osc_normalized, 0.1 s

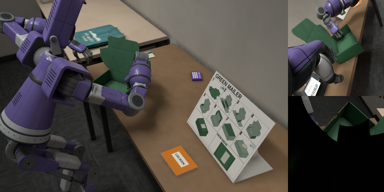R 475 -67 816, 10 -25 -96, -40 87 -27, 4, tips 15 38 124, 23 58 125, 4 58 124, -13 57 121. L 337 269 923, 19 -5 -98, -52 84 -15, 44, tips 15 -18 124, 21 -76 126, 4 -77 125, -13 -77 122. Base. Camera -263 -1363 1818, 43 70 -57, 83 -56 -7

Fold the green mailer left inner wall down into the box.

[0.026, 0.005, 0.001, 0.012, 0.005, -0.014, 0.99, 0.000, 0.000, 0.000, 0.000, 0.000, 0.000, 0.000, 0.000, 0.000, 0.000, 0.000, 0.000, 0.000, 0.000, 0.000, 0.000, 0.000, 0.000, 0.09, 0.000, 0.000, 0.000, 0.000, 0.000, 0.000, 0.000, 0.000, 0.000, 0.000, 0.000, 0.000, 0.000, 0.000, 0.000]
